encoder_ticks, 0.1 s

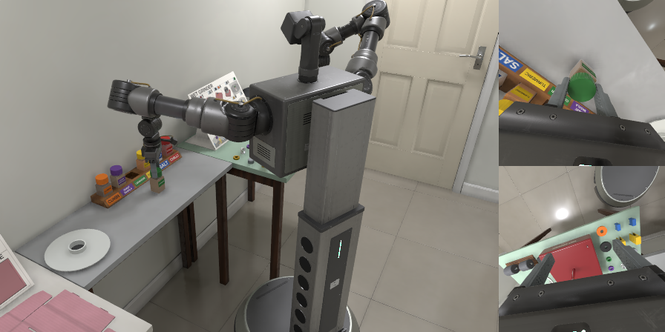R joints -35 130 32 137 -59 14 145, 371 -369 262, 0 0 -100, -31 95 0, 110. L joints 101 42 -128 97 -59 4 -163, 520 366 94, 0 0 -100, -81 59 0, 45. Torso joints 753. Base. Camera -904 927 996, 70 -51 -51, -59 -81 0
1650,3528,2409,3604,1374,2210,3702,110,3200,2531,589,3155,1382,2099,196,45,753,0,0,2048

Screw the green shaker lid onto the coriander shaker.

1650,3528,2409,3604,1374,2210,3702,110,3201,2532,590,3157,1380,2100,197,33,753,0,0,2048
